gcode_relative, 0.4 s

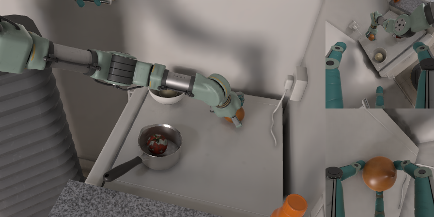R 716 -336 -26, 58 16 -80, 61 -73 30, 65, tips 0 -42 146, 34 20 146, -35 19 146. L 398 3 352, 39 -66 -65, -86 -51 1, 142, tips 0 82 147, 71 -41 147, -71 -41 147. Camera 103 -917 739, 36 64 -68, 87 -49 -1

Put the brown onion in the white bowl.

T1 G91 G1 X-17.8 Y23.7 Z51.5 A-1.4 B-0.2 C8.1 S49.6
T1 M100 (middle) 0.9 -0.6 -0.4
T2 G91 G1 X0.3 Y-0.3 Z-0.1
